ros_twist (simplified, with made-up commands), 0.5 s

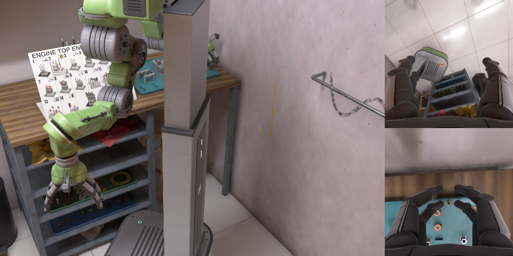R -47 -804 844, -29 -28 -91, -69 72 0, 21, tips 18 -19 146, 18 18 147, -18 19 146, -18 -19 146. L 95 468 925, 0 0 -100, 93 37 0, 126, tips 18 74 147, 18 -74 147, -18 -74 147, -18 74 147. Base. Camera -445 1278 1782, 20 -82 -54, -97 -25 2

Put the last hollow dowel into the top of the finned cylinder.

right_twist: {linear: {x: 0.004, y: 0.000, z: -0.021}, angular: {x: 0.00, y: 0.00, z: 0.05}}
right_gripper: {position: 0.021}
right_thumb: {thumb_x: 0.000, thumb_y: 0.000, thumb_z: 0.000}
right_index: {index_x: 0.000, index_y: 0.000, index_z: 0.000}
right_middle: {middle_x: 0.000, middle_y: 0.000, middle_z: 0.000}
right_ring: {ring_x: 0.000, ring_y: 0.000, ring_z: 0.000}
left_twist: {linear: {x: 0.000, y: 0.000, z: 0.000}, angular: {x: 0.00, y: 0.00, z: 0.00}}
left_gripper: {position: 0.126}
left_thumb: {thumb_x: 0.000, thumb_y: 0.000, thumb_z: 0.000}
left_index: {index_x: 0.000, index_y: 0.000, index_z: 0.000}
left_middle: {middle_x: 0.000, middle_y: 0.000, middle_z: 0.000}
left_ring: {ring_x: 0.000, ring_y: 0.000, ring_z: 0.000}
cmd_vel: {linear: {x: 0.000, y: 0.000}, angular: {z: 0.000}}
